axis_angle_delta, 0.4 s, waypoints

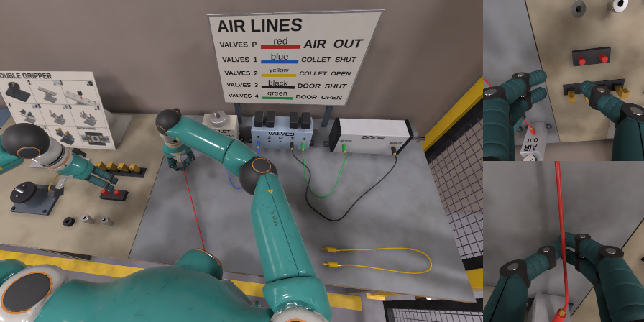R 500 158 28, -2 14 -99, -44 89 13, 0, tips 0 -6 145, 12 3 146, -12 3 146. L 348 321 164, 10 -1 -99, 16 99 1, 40, tips 0 29 145, 12 -28 147, -12 -28 146. Base. Camera 106 -171 732, 51 14 -85, 13 -99 -8

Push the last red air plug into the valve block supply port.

right position: -1.0 -0.5 0.0; rotation: -0.39 0.92 0.00 0.7; thumb: 0.0 0.2 -0.1; index: 0.0 -0.2 0.0; middle: 0.0 -0.1 -0.1
left position: 0.0 0.0 0.0; rotation: -0.63 -0.77 -0.05 0.1; gripper: 4.0; thumb: 0.0 0.0 0.0; index: 0.0 -0.1 0.0; middle: 0.0 0.0 0.0
base: 0.0 0.0 0.0
